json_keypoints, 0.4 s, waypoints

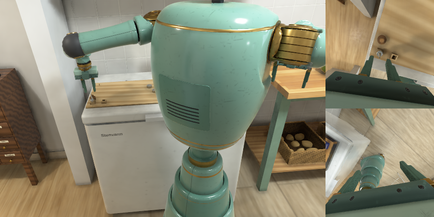R 354 -210 200, 0 0 -100, 0 -100 0, 110. L -20 658 95, 0 0 -100, 71 -70 0, 35. Base. Camera -722 -341 673, 68 51 -52, 58 -81 -4
{"right": {"points": [353.8, -210.0, 319.5, 353.7, -145.0, 199.6, 353.7, -275.0, 199.5]}, "left": {"points": [-20.3, 658.7, 214.7, -0.6, 638.9, 94.8, -39.5, 677.6, 94.6]}, "base": [0.0, 0.0, 0.000]}

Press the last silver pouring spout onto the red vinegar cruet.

{"right": {"points": [353.8, -210.1, 319.6, 353.8, -145.0, 199.7, 353.8, -275.0, 199.6]}, "left": {"points": [-19.3, 658.5, 210.0, 0.3, 638.8, 90.1, -38.7, 677.4, 90.0]}, "base": [0.0, -0.1, 0.000]}
